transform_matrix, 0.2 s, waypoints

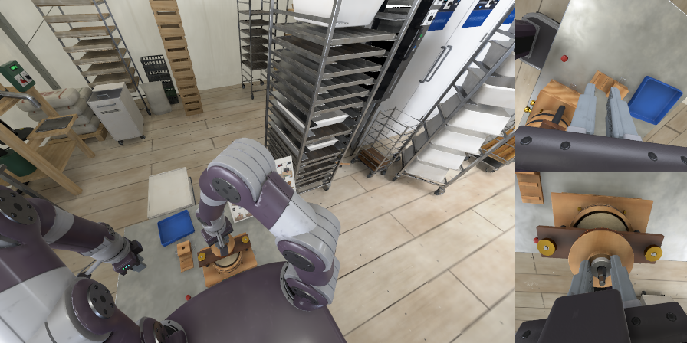R 304 -3 269, 0 0 -100, 24 -97 0, 27. L 333 281 281, 0 0 -100, 94 34 0, 18. Base. Camera 15 -30 937, 63 -27 -73, -39 -92 0
right matrix: 0.971 0.238 -0.002 0.304 0.238 -0.971 -0.001 -0.003 -0.003 0.001 -1.000 0.269; gripper: 0.027
left matrix: -0.341 0.940 -0.001 0.333 0.940 0.341 -0.001 0.281 -0.001 -0.001 -1.000 0.281; gripper: 0.018
base: 0.000 0.000 0.000

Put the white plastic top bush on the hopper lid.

right matrix: 0.971 0.239 -0.003 0.303 0.239 -0.971 0.001 -0.002 -0.002 -0.001 -1.000 0.269; gripper: 0.044
